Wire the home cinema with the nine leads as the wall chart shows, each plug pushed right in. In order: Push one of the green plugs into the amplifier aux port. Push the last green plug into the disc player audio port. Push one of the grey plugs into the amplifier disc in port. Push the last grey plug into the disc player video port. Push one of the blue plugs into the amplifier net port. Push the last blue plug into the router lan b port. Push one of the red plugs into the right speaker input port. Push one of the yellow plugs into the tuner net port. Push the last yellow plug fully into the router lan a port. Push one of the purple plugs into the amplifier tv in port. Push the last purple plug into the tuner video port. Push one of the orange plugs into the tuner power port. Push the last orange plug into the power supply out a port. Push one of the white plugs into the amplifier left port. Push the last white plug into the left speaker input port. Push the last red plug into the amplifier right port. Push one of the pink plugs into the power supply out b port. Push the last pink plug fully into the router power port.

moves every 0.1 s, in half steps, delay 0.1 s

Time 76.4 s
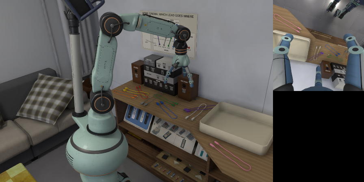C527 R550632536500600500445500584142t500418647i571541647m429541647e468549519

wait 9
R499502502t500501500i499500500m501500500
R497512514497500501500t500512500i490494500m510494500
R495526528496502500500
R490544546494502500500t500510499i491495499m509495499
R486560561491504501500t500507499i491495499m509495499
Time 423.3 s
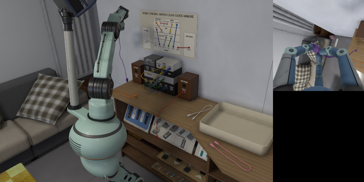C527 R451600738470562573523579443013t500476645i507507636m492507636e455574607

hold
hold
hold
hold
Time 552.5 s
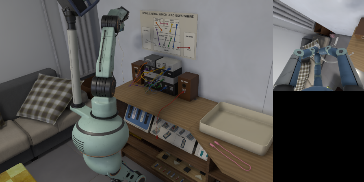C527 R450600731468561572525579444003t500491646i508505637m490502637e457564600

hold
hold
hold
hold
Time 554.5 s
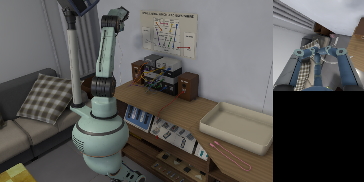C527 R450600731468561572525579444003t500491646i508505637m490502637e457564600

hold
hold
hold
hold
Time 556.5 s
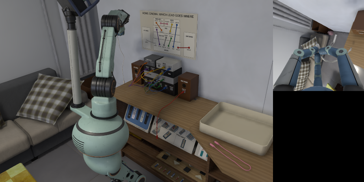C527 R451610727468566568523575439003t500491646i508505637m490502637e458563599

R498584452491512501500
R495584448494514500500
R495586448497516497500
R494586452498518495500
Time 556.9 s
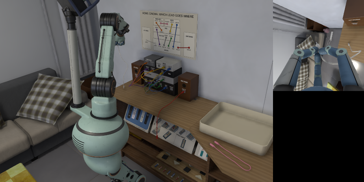C527 R451631716474570567516571432002t500491646i508505637m490502637e456558591

R492588456500520489500
R492592460502522484500
R491594464505520478500t500492502
R491596468505516472500
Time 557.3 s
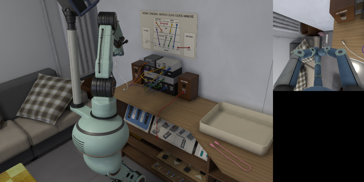C527 R450647707488571570512571431000t500493645i505504635m493501635e454557590

R497600471505516467500
R505600476505518467500t500500498
R509594489505518467500t500503497
R513582501504516469500t500503497
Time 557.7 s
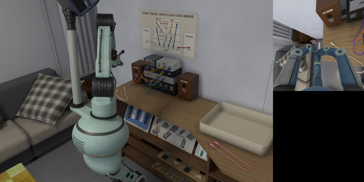C527 R450668701513568573519570431001t500486646i505502635m494500634e449561598

R515572506503516471500t500503497
R516560509504514474500
R514548508505510478500
R510538508502508484500t500503498
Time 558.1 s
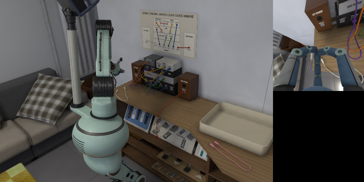C527 R453684702534561572526567431000t500488643i505502635m494500634e444572612

R505520504501506492500
R502506501t500503498
hold
hold
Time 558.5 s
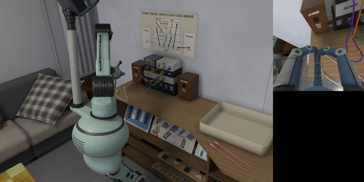C527 R455689703542557571528566430000t500488643i505502635m494500634e441578617

R497506501497504501500t500505491i501501498m499504499
R490512503492508503500t500493490i512507498m489510499
R484520502486510507500t500490493i511507498
R480526501483514510500t500492496
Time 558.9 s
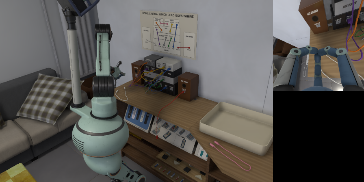C527 R454690703543559568526565428003t500489636i508504633m492503633e441578618

R478534500478518517500
R474538500477520525500t500500499
R473538502479520530500
R473538502480518533500
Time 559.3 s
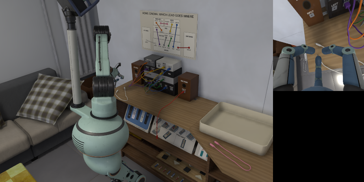C527 R449697703542574553508555417022t500481632i516510632m483509633e438581620

R473538502484516534500
R474538500486516535500
R478536500488514534500
R480538501492512531500
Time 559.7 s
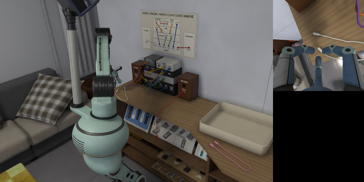C527 R443706703528588538485543411022t500481633i516510632m483510633e439586623

R485542500496510526500
R489546500499508519500
R496542498498504510500
R498532499
